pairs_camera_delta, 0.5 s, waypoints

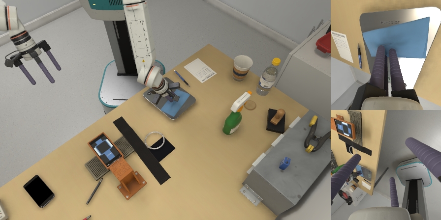R -477 -136 997, 31 76 57, -94 33 7, 116. L 35 -59 1171, 41 32 85, -47 88 -11, 15. Camera 980, -3 -55 -83

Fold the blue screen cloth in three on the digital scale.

R: position x=+1 y=+0 z=+0 rotation rx=-0.2 ry=+0.0 rz=+0.2 | L: position x=+6 y=+1 z=+2 rotation rx=+4.4 ry=-7.6 rz=+3.0 grip=+19
